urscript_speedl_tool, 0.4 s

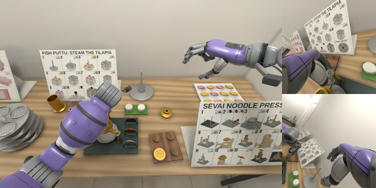R 183 259 352, -38 87 32, -66 -50 56, 60, tips 15 10 124, 24 85 125, 7 85 125, -10 40 66. L -167 496 349, 1 100 0, 73 -1 -68, 24, tips 15 -28 125, 24 -67 126, 7 -68 126, -10 -40 66. Base. Head 0 48. Camera 621, 0 74 67, 100 0 0

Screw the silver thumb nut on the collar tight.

speedl(in_tool([0.000, 0.000, 0.000, 0.00, 0.00, 0.00]), a=5) # right
rq_move(97) # right
set_thumb([0.000, 0.000, 0.000]) # right
set_index([0.000, 0.000, 0.000]) # right
set_middle([0.000, 0.000, 0.000]) # right
set_ring([0.000, 0.000, 0.000]) # right
speedl(in_tool([0.001, 0.001, 0.002, -0.01, 0.00, 1.99]), a=5) # left
rq_move(246) # left
set_thumb([0.012, -0.087, -0.041]) # left
set_index([-0.005, 0.046, -0.019]) # left
set_middle([-0.002, 0.045, -0.022]) # left
set_ring([0.000, 0.000, -0.009]) # left
set_base([0.000, 0.000, 0.000])
set_head([0.00, 0.00])
